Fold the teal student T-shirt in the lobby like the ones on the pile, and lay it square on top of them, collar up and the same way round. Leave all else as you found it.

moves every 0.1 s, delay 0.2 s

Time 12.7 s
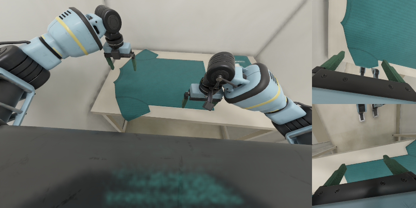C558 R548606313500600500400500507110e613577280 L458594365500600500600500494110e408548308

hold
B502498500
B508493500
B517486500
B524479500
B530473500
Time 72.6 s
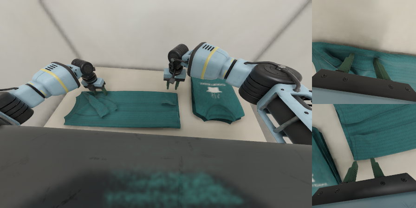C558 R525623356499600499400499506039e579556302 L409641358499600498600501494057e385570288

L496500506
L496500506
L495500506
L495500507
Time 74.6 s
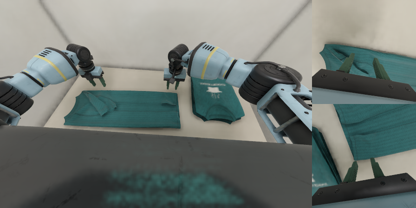C558 R525623356499600499400499506039e579556302 L413625366499600499600501495055e389564294

L514496502
L508498501
L502499500
hold
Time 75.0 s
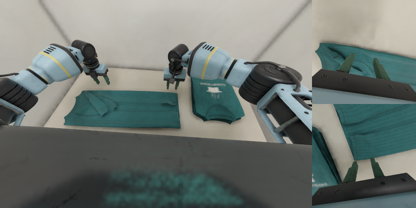C558 R525623356499600499400499506039e579556302 L420623367499600499600501494055e391563296

hold
R495501498499503501500 L497501499500503500500
R490501495498506502500 L495501499500506500503
R487501494498507503500 L493501499500507499500
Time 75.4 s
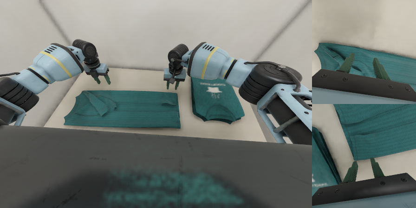C558 R525623356499600499400499508039e579556302 L419623366499600499600501493055e391563295

R486501493498508504500 L493501499500508499500
R485502492497509504500 L493501498500508500495
R484502492497510504500 L492501498500509500494
R483502492497511505500 L491502498500510500500
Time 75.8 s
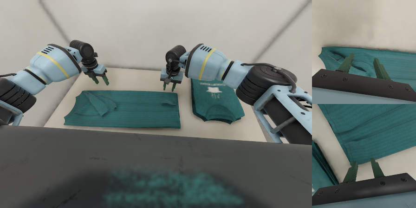C558 R519624353493600496402494520039e577558302 L416623366500600499598500481055e389563294

R482501492496511505500 L490502498500511500500
R480501491496512505500 L490501498500511500500
R479501491496513506500 L489501498500511500497e495495497
R479502490496513506500 L489502498500512500500
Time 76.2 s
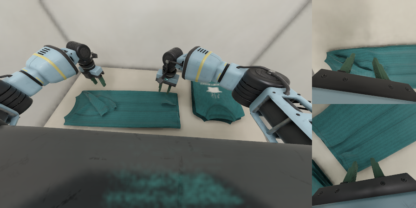C558 R510624349485599492408489538039e575560302 L412624365500600499594500465052e387563293

R478501489496514506500 L489501498500513500500
R477502488496514507500 L489503497499513500500
R476501489496514507500 L488502498500513500500
R476502489495515506500 L487502497500514500500
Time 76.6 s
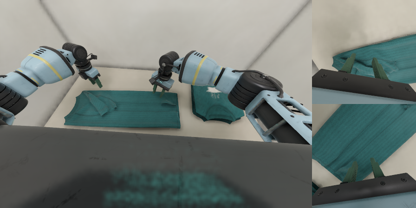C558 R501625344474596491419483557039e575564301 L407625364500600498585499448049e385562291

R475502488495515506500 L487501497500514500496
R475501489496515507500 L487501498500514500500
R475502489495516507503 L487502498500514500500
R475502489495516507500 L487502497500514500500
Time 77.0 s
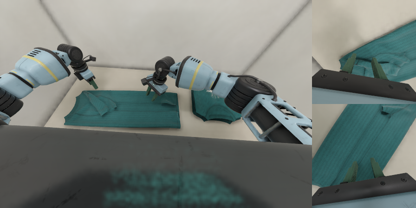C558 R490626340462592491437481575039e573568300 L402625363499600499572499431045e383562289

R475501490496515507496 L487502497500515500500
R475500490496515507500 L487502498500515499500
R476501490495515507500 L487502498500514499497
R476502489495515507500 L487502497500513500500
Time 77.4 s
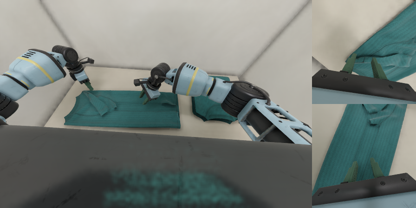C558 R479626335451587495459482589037e572572299 L396626362500600499554499416045e381562287

R477502490496515507500 L487502497500513500500
R478501490496514506500 L488502497500513500500
R478501491496514506500 L488502498500513500497
R479501492496514506500 L488502498500513500500
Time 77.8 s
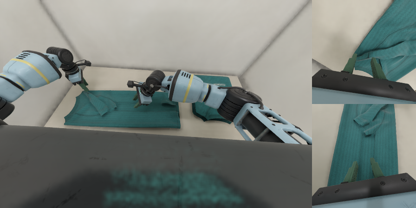C558 R468627330442582501481485597037e570577297 L390627361500600499536499407042e379562286

R480501492496513506500 L489502498500512500500
R481501492496512506500 L490501498500511500500
R482501493497512505500e493507497 L491501498500511500500
R483501493497511504500 L491501498500510500500
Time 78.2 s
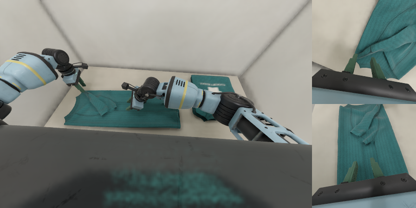C558 R459627327436577509503491600037e566581295 L385628360500600499518499402039e378561284

R485501493497510504500 L491501499500509500503e498496499
R486501494497509504500 L492501499500508500500
R487500495497509504500 L493501498500508500496
R489500495498508504500 L494502498500507500500
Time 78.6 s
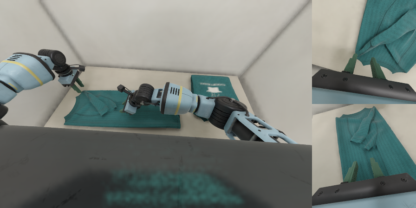C558 R452628324433573515519496598037e563585293 L381628359500600499504499400042e377560284

R490500496498507503500 L495501499500506500500
R494500498499504502500 L497500499500504500500
hold
hold
